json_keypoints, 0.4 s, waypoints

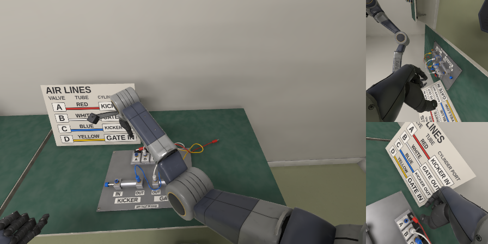R 550 199 169, -12 -5 -99, 89 45 -13, 10, tips 15 29 124, 15 65 125, 7 43 75, -10 40 66, -21 39 59. L 227 384 225, 79 4 -62, -5 100 1, 41, tips 16 -8 124, 15 -85 125, 6 -44 74, -10 -40 66, -21 -39 60. Base. Camera 111 -1 696, 68 -3 -74, -5 -100 0
{"right": {"points": [564.7, 204.5, 287.6, 536.4, 191.8, 170.7, 563.4, 205.4, 166.7], "thumb": [15.0, 28.7, 124.3], "index": [15.0, 64.9, 125.2], "middle": [6.5, 43.3, 74.7], "ring": [-9.7, 40.1, 65.8], "little": [-21.4, 38.8, 59.4]}, "left": {"points": [133.0, 378.9, 298.7, 225.8, 414.5, 224.8, 228.7, 353.3, 224.5], "thumb": [15.5, -8.0, 124.2], "index": [15.4, -84.8, 125.2], "middle": [6.2, -43.8, 74.0], "ring": [-10.0, -40.0, 65.9], "little": [-21.2, -38.9, 59.6]}, "base": [0.0, 0.0, 0.000]}

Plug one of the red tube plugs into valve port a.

{"right": {"points": [621.5, 163.1, 242.5, 559.4, 187.7, 141.6, 586.6, 197.7, 131.9], "thumb": [15.0, 28.8, 124.0], "index": [14.8, 65.3, 125.2], "middle": [6.5, 43.2, 74.7], "ring": [-9.8, 40.1, 65.9], "little": [-20.6, 38.6, 59.3]}, "left": {"points": [132.9, 378.9, 298.7, 225.7, 414.4, 224.8, 228.6, 353.3, 224.4], "thumb": [15.5, -8.2, 124.2], "index": [15.4, -85.0, 125.2], "middle": [6.1, -43.9, 73.9], "ring": [-10.1, -40.1, 65.1], "little": [-21.0, -38.8, 59.6]}}
